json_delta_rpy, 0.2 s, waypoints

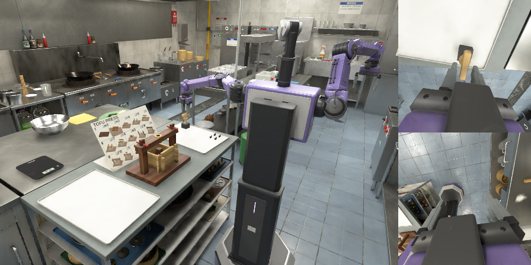R 528 -363 458, 0 0 -100, 0 -100 0, 94. L 304 767 141, -1 0 -100, 10 100 0, 36. Base. Camera -1225 -269 805, 78 46 -42, 52 -86 2

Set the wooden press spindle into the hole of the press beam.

{"left": {"position": {"x": 0.1, "y": 0.2, "z": -13.2}}, "base": {"forward": 0.1, "left": 0.0, "turn_left": 0.0}}
